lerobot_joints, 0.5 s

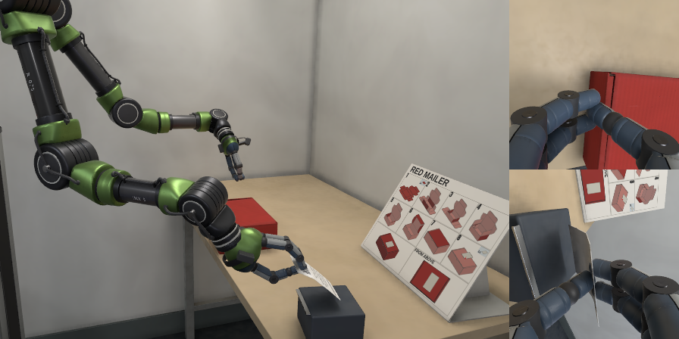R joints 41 8 82 17 -64 -34, 593 -542 158, 93 -18 -32, 32 -6 95, 0, tips 0 -8 145, 12 4 146, -12 4 146. L joints 11 28 61 60 -88 74, 676 186 153, 24 -30 -92, 0 -95 31, 0, tips 0 2 144, 12 -3 146, -12 -4 146. Torso joints 757. Base. Camera 256 -1285 553, 30 92 -24, 95 -30 2
{"right_j1.pos": 41.3, "right_j2.pos": 8.1, "right_j3.pos": 82.4, "right_j4.pos": 17.1, "right_j5.pos": -64.0, "right_j6.pos": -34.2, "right_grip.pos": 0, "right_thumb_x.pos": 0.0, "right_thumb_y.pos": -7.7, "right_thumb_z.pos": 144.7, "right_index_x.pos": 11.5, "right_index_y.pos": 4.5, "right_index_z.pos": 145.7, "right_middle_x.pos": -11.5, "right_middle_y.pos": 4.4, "right_middle_z.pos": 145.7, "left_j1.pos": 10.6, "left_j2.pos": 27.8, "left_j3.pos": 60.8, "left_j4.pos": 59.7, "left_j5.pos": -87.8, "left_j6.pos": 74.2, "left_grip.pos": 0, "left_thumb_x.pos": 0.0, "left_thumb_y.pos": 2.0, "left_thumb_z.pos": 143.9, "left_index_x.pos": 11.5, "left_index_y.pos": -3.5, "left_index_z.pos": 145.7, "left_middle_x.pos": -11.5, "left_middle_y.pos": -3.8, "left_middle_z.pos": 145.5, "t1.pos": 756.6, "forward.pos": 0.0, "left.pos": 0.0, "turn_left.pos": 0.0}

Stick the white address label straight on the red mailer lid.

{"right_j1.pos": 41.9, "right_j2.pos": 6.8, "right_j3.pos": 84.8, "right_j4.pos": 18.7, "right_j5.pos": -63.0, "right_j6.pos": -35.2, "right_grip.pos": 0, "right_thumb_x.pos": 0.0, "right_thumb_y.pos": 3.8, "right_thumb_z.pos": 140.0, "right_index_x.pos": 11.5, "right_index_y.pos": -9.2, "right_index_z.pos": 138.8, "right_middle_x.pos": -11.5, "right_middle_y.pos": -9.3, "right_middle_z.pos": 138.7, "left_j1.pos": 10.6, "left_j2.pos": 27.8, "left_j3.pos": 60.8, "left_j4.pos": 59.7, "left_j5.pos": -87.8, "left_j6.pos": 74.2, "left_grip.pos": 0, "left_thumb_x.pos": 0.0, "left_thumb_y.pos": -8.0, "left_thumb_z.pos": 138.9, "left_index_x.pos": 11.5, "left_index_y.pos": 4.9, "left_index_z.pos": 141.5, "left_middle_x.pos": -11.5, "left_middle_y.pos": 4.0, "left_middle_z.pos": 141.5, "t1.pos": 756.6, "forward.pos": 0.1, "left.pos": 0.0, "turn_left.pos": 0.0}
